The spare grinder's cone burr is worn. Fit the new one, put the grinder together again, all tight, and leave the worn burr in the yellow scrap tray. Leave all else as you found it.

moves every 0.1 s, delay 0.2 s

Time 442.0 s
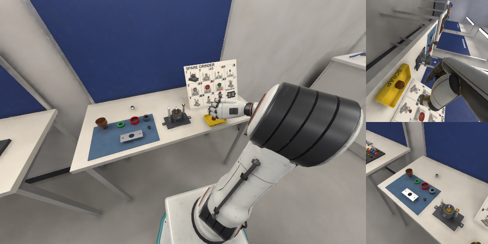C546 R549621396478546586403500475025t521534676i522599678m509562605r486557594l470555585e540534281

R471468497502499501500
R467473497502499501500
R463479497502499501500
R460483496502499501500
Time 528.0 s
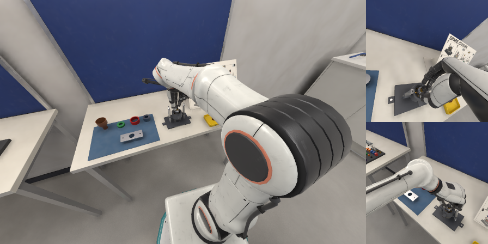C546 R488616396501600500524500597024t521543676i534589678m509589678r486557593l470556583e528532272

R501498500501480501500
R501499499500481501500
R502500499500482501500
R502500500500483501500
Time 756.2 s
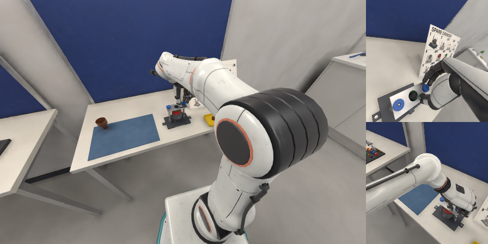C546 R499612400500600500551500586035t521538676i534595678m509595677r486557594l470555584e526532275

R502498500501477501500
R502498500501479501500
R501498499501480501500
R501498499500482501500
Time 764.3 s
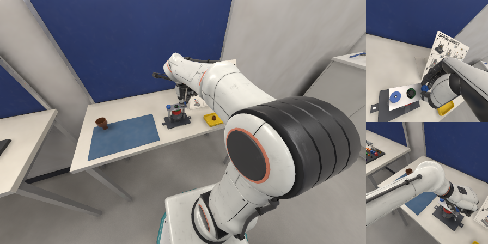C546 R500612401499600501540499592014t521546675i534582678m508581678r486561579l469559572e528532272

R497499499499527500500
R498499499499527500500
R497499499499527500500
R497499499499527500500
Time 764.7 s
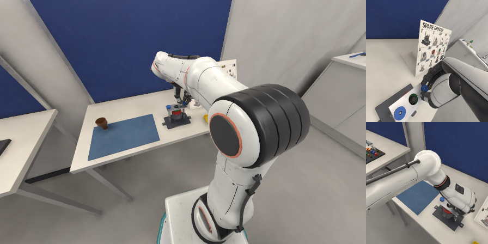C546 R500612401500600501570499571014t521546675i535582678m508581678r486561579l469559572e523533281

R498499499499527500500
R498499500499527500500
R498499500499527500500
R498499500499527500500
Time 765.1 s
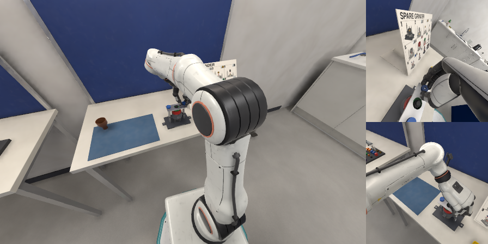C546 R500612401500600502593499538014t522546675i535582678m508581678r486561579l469559572e517536292

R498499500499527500500
R498499500499527501500
R499499500499524501500
R499499499500519501500
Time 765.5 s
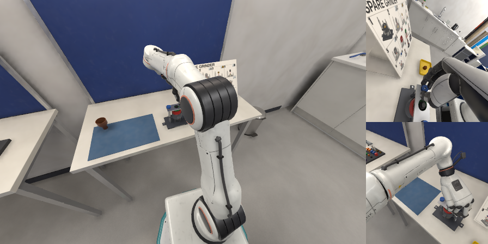C546 R500612401501600501600499493014t522546675i535582678m508581678r486561579l469559572e512542304

R499499499500512500500t503521493i496484494m500488494
hold
hold
hold
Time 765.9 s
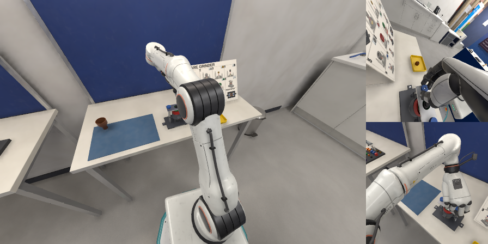C546 R500612401501600501594499467014t522546675i535583678m508581677r486561579l469559572e509547312

Rt501511497i498492497m500494497
R499499500500500501500t500501500i500499500m500500501
Rt500499500i500501500m500501500
Rt500498500i500501500m500501500
Rt500498500i499501500m500501499
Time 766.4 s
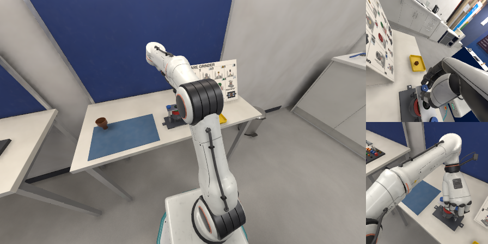C546 R500612401501600500594499465015t522546676i535584678m508582678r486561579l469559572e509547313

Rt500497499i500502499m500502499
Rt500492500i500510499m500512499r500498505l501498505
Rt500494501i499511499m501514500l500498504
Rt500497501r500496506l501497508
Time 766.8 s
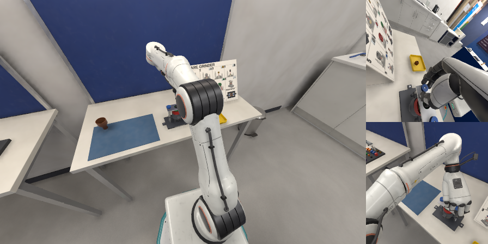C546 R500612401501600500594499465022t522543675i535587678m508585677r486561580l469559572e509547313

Rt500500501i499502501m501502501r500498507l500499505
Ri500498500m500498500r500499506l500500504
Ri500498500r500501505l501500502
R501499499500497500500i500499500m500499500r500500503l501500502
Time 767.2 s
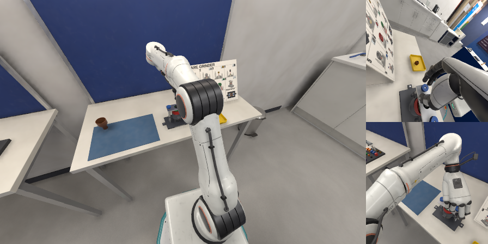C546 R500612401501600500594499465038t521538676i534597678m509598678r486557587l469556580e509547313

R501499499500492500500r500500503l501500502
R501499498500485500500l500500502
R501498499500478500500l500499502
R501498499500474500500
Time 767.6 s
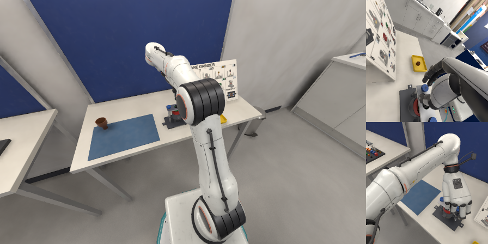C546 R500612401501600500596499473036t522538677i534595678m509595678r486557593l470556583e510546311

R501499499501473500500
R501499499501473500500
R500499498501473500500
R500498499501473501500
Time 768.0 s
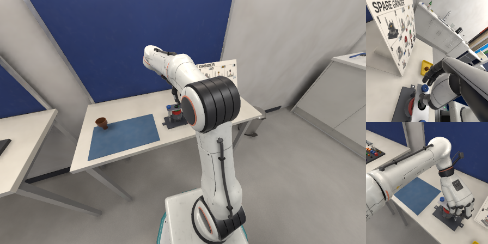C546 R500613401501600500599499511036t522538677i534595678m509595678r486557594l470555585e513540301

R500498499501474501500
R501498499501474500500
R501498498501473500500
R501499498501473501500
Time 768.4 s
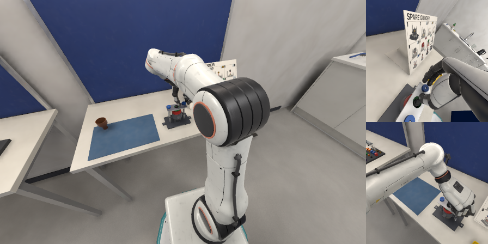C546 R500613401500600499587500549035t522539677i534595678m509595678r486557594l470555585e518535290

R501498499502473501500
R501498499502473501500
R501498499501473501500
R501499499501473500500
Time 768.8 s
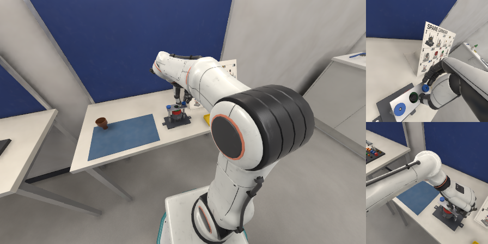C546 R499612401500600500560500580036t522538677i534595678m509595678r486557594l470555585e524533279

R501499499501474500500
R501498499501475501500
R502498500501478501500
R502499500501479501500
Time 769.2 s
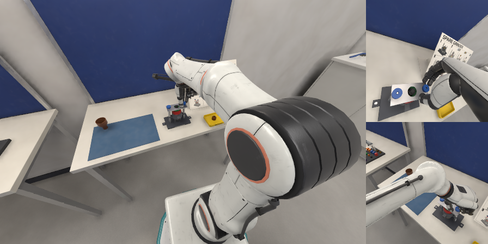C546 R499612400501600500528500596036t522538677i534595678m509595678r486557594l470555585e528532271

R501499499500481501500
R501499499500482501500
R501499500501483501500
R501499500501484501500
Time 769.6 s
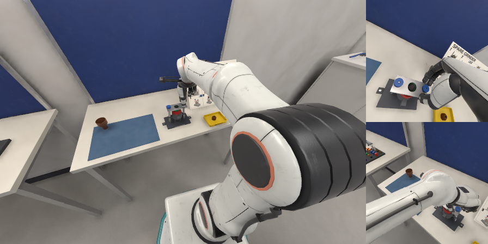C546 R499612400501600500497500600036t522538677i534595678m509595678r486557594l470555585e529532268

R501499499500484501500
R501500499500484501500
R502499500500484501500
R501499500500483501500
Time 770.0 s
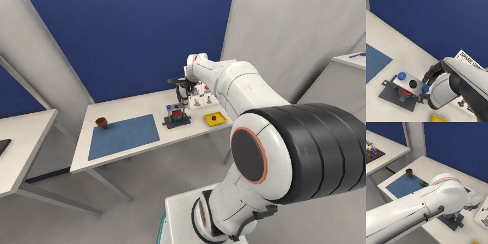C546 R499612400500600500468500595036t522538677i534595678m509595678r486557594l470555585e529532269

R501499500500482501500
R501500500500481501500
R501499500500480501500
R500500500499478500500
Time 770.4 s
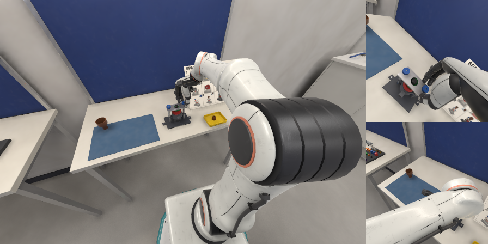C546 R499612400500600501448499585036t522538677i534595678m509595678r486557594l470555585e529532273

R501500500499477500500
R501500499499475501500
R501500499499474501500
R500500500499474500500
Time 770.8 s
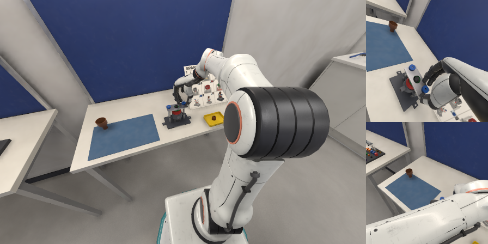C546 R500612400500600501420499560036t522538677i534595678m509595678r486557594l470555585e529533281

R501500500499474500500
R501500499498474500500
R501500499498473500500
R500501500498473500500
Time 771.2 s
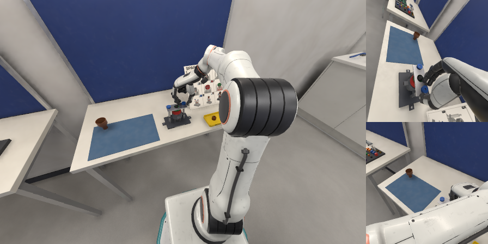C546 R500612400500600502404499528036t522538677i534595678m509595678r486557594l470555585e530535292

R500501500498474500500
R500500499498474500500
R501500499498473499500
R501500499499476499500
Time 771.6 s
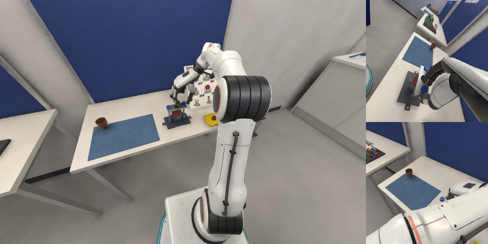C546 R500612400499600501401499483036t522538677i534595678m509595678r486557594l470555585e530541306

R500500499498482499500
R500500498498489499500
hold
hold
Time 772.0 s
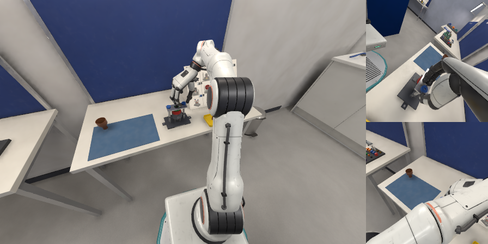C546 R500612400499600501411499454036t522538677i534595678m509595678r486557594l470555585e529546316

hold
hold
Rt500502500i500497500m500497500
Rt500505500i500495500m500495500
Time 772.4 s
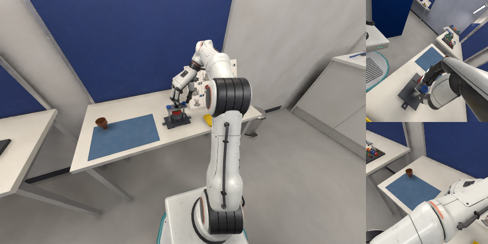C546 R500612400499600499413499451036t522538677i534595678m509595678r486557594l470555585e529548318

Ri500495500m500495500
Rt499504500i500495500m500495500
Rt499499500i500495500m500495500
Ri500495500m500495500
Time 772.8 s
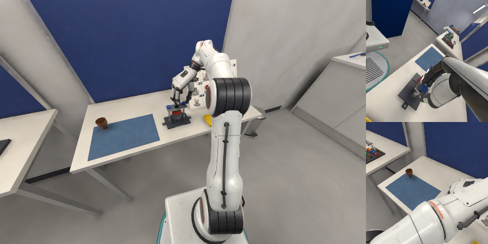C546 R500612400500600499413499451027t522542677i534590678m509590678r486557594l470555585e529548318

Rt500499500i500495500m500495500
Ri500495500m500495500
Ri500495500m500495500
Ri500494500m500495500
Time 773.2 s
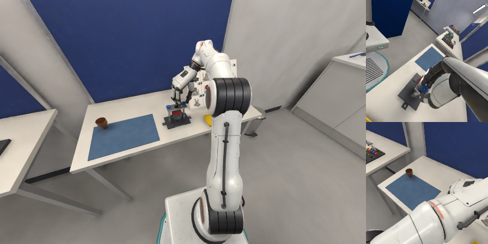C546 R500612400499600499413499451022t521540677i534584678m509584678r486557594l470555585e529548318

Rt500503499i499499499m500499499
Rt501514497i498495498m499496497r500500498l501500498
Rt502524493i498491496m499491495r500500496l501501496
R501499499500505500500t503529491i497486495m499488494r500500496
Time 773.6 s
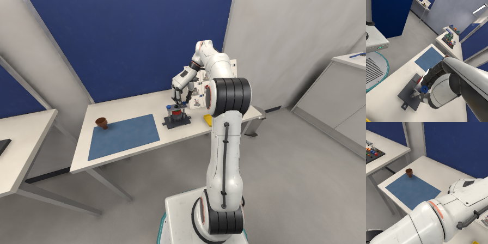C546 R500612400499600499413499451019t521541677i534582678m509581678r486557594l470555585e529548318

R500499499500512500500r500500496l501501496
R500498499501519500500i497486495m499488495r500500496l501501497
R500498499501524500500r500500496l501501497
R500498499501526500500r500501496l500501497
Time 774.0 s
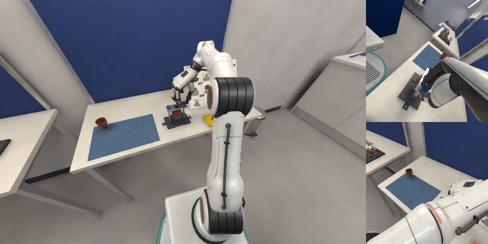C546 R500613400500600498409499459015t521544676i533581678m509580677r486557589l470556580e529546316

R501498499501527500500
R501498499502528500500r500501496l500501497
R500498498502527501500
R500498498502527501500r499501497l500501497
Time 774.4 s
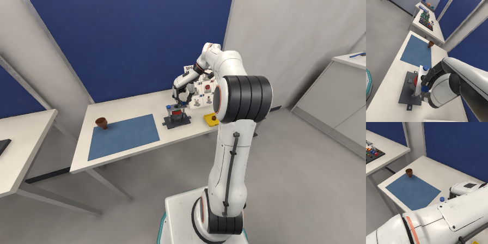C546 R500613400500600498400500501015t521544676i534580678m508580677r486558584l470558576e530540305

R500499498501527500500
R500499498501527500500m500488494r499502498
R501499498502527500500
R501499497502525499500
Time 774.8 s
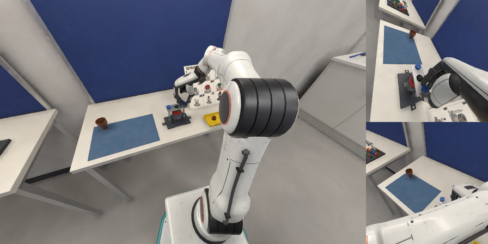C546 R499613400499600498409500541015t520544676i534580678m508580678r486559581l469559573e530535292

R500499497501524499500r500502499
R500498498501523500500
R500498497501522500500
R500498497501521499500
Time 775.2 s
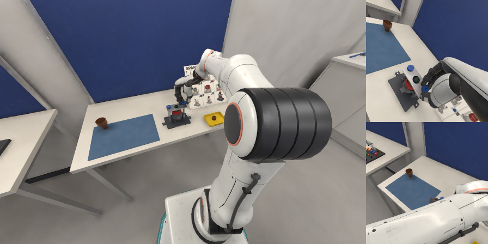C546 R500613400499600499430500572015t520545676i534580678m508581678r486561580l469559572e529533280

R500499497501519499500
R500499497500518499500
R500498497500517499500
R499499497500517499500
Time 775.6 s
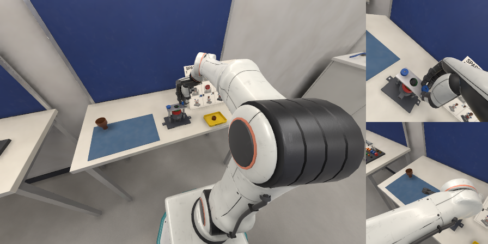C546 R500613400499600500453499588014t520545676i534580678m508581678r486561580l469559572e529532272

R499499497500517499500
R499499497500516499500t505525492i497486494m500485493
R499499497500516499500
R500499497500517500500
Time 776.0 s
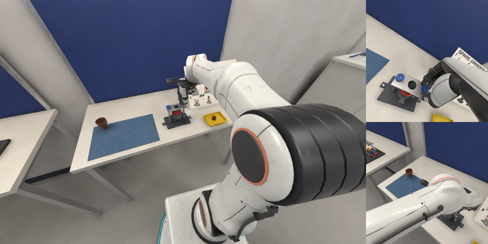C546 R500613401499600501480499598014t520545676i534581678m508582678r486561580l469559572e529532269

R499499497499518500500
R499499497499519499500
R499499497500521499500
R499499497500523499500
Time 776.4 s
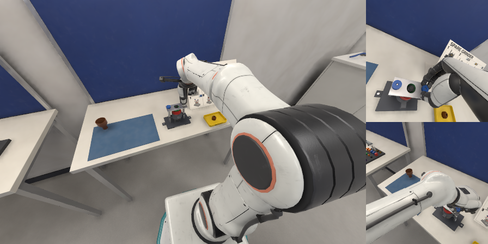C546 R500613401499600501502499600014t520546676i534581678m509582678r486561580l469559572e529532268

R499499497499524499500
R499499497499526499500
R499499497499527499500
R498499498499527500500
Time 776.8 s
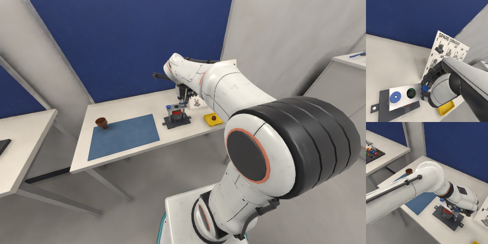C546 R500613401499600501540499592014t521546676i535582678m509582678r486561580l469559572e528532271

R498499498499527500500
R498499498499527499500
R497499498499527499500
R498499498498526500500t504523492i496484494
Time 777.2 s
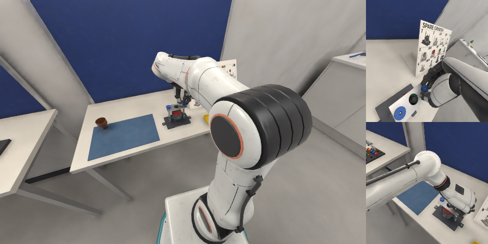C546 R500613401500600502574499568014t521546676i535582678m509582678r486561580l469559572e524533279

R498499499498526500500
R497499499499527500500
R498499498499527500500
R498498499499527500500
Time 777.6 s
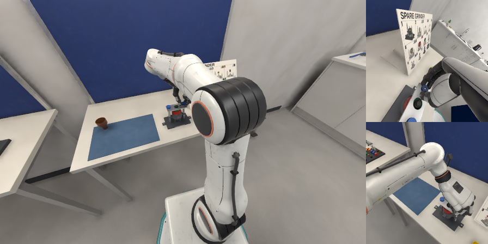C546 R500613401500600501592499538014t522546676i535582678m509582678r486561580l469559572e518536291

R498498499499527500500
R498498499499527501500
R498499499499526501500
R498499499499521501500
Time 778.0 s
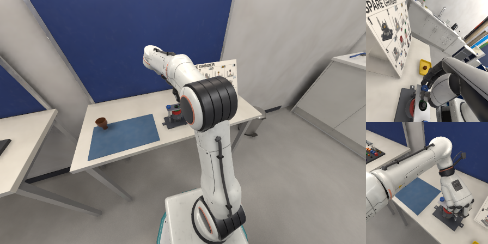C546 R500612401501600501600499498014t523546676i535582678m509582678r486561580l469559572e512541303

R498498500499515501500
R498498500500508501500
R498499499500503500500
Rt501523493i496483494
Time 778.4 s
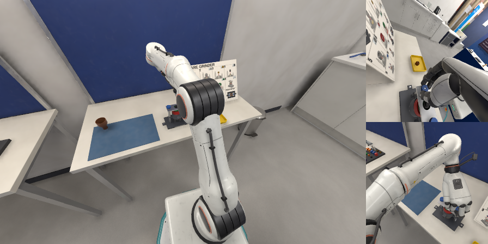C546 R500613401501600500594499465014t523546676i535582678m509582678r486561580l469559572e509546312

hold
Rt501517495i497487496m499488495
Rt500506498i499496498m500496498
Rt500499500i500501500m500501500
Rt500499500i500501500m500501500
Rt500498500i499501500m500501500
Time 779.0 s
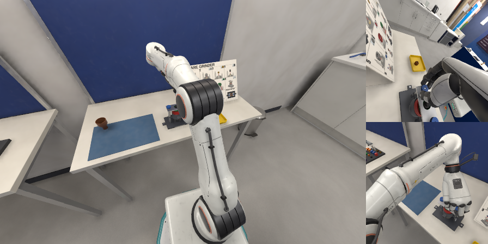C546 R500613401501600500593499464016t523546676i535583678m509583678r486561580l469559572e509547313

Rt500498499i499501499m500501499
Rt500494500i499506499m500506499r500499502l500499502
R500499499t499492500i499511499m500512499r500500505l501497504
Rt499495501i499511499m500513500r500497508l501497507
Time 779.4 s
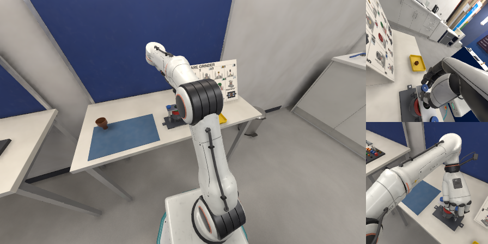C546 R500612401501600500594499465021t523543676i535587678m509586678r486561580l469559572e509547313

Ri499505500m500505500r500499504l500499504
Ri500499500r500496506l500499502
Rm500497500r500497505l500500502
R501499499500499500500
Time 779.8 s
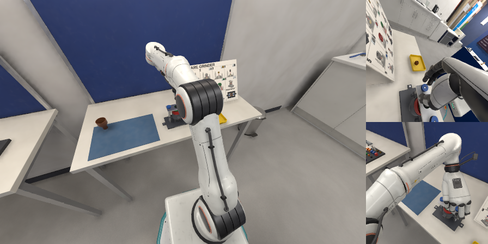C546 R500612401501600500594499465039t522537677i534597678m509597678r486559587l469556579e509547313

R501499499500494500500r500500503l501500502
R501499499500488500500r500501502l501500502
R501499499500481500500r500501502l501500502
R501500498500476500500l500500503
